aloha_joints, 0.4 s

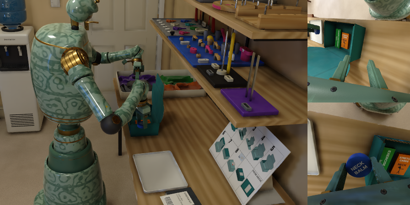R joints 36 38 -49 121 91 -126 81, 389 -178 847, 8 5 -100, -38 93 1, 53. L joints 29 45 -19 104 125 -113 61, 425 226 916, -7 -64 -77, 9 76 -64, 40. Torso joints 331. Base. Camera 117 -1636 1689, 20 88 -43, 98 -20 4
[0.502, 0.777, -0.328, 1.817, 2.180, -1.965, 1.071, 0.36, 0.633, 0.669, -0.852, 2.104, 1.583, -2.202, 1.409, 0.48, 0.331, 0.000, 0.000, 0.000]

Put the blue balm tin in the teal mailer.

[0.502, 0.777, -0.327, 1.816, 2.181, -1.965, 1.070, 0.36, 0.780, 0.392, -0.979, 1.942, 1.623, -2.306, 1.129, 0.43, 0.331, 0.000, 0.000, 0.000]
